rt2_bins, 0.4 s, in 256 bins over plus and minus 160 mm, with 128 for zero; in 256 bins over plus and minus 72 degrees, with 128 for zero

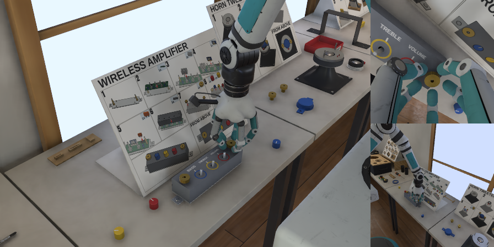R 482 -130 866, 0 0 -100, -26 -97 0, 35, tips 0 -26 146, 24 -8 146, 15 20 147, -15 21 146, -24 -8 147. Base. Camera 14 549 1505, 55 -60 -58, -73 -68 0

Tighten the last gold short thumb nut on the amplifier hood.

0 128 128 128 128 128 207 198 128 128 128 128 128 128 128 128 128 128 128 128 128 128 128 128 128 128
